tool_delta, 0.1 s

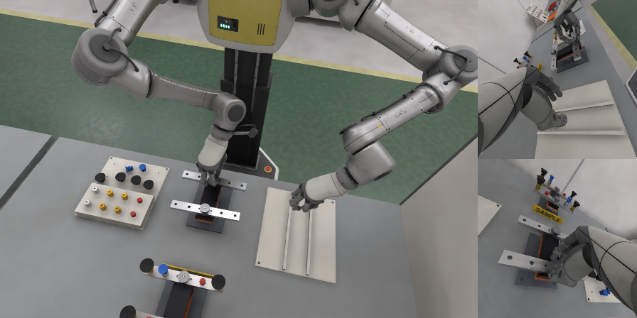R -37 759 488, 0 100 0, -51 0 -86, 22, tips 15 30 134, 26 66 135, 6 69 136, -11 47 60. L 240 726 388, 0 100 0, 98 0 18, 40, tips 14 -23 134, 26 -79 135, 7 -79 135, -11 -43 71. Base. Camera 860, 4 80 60, 100 -5 0

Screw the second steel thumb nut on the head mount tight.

R500499501500500500502t500499500i500501500m500500500r500499500 Lt500500500i500500500m500500500r500500500 B500500500
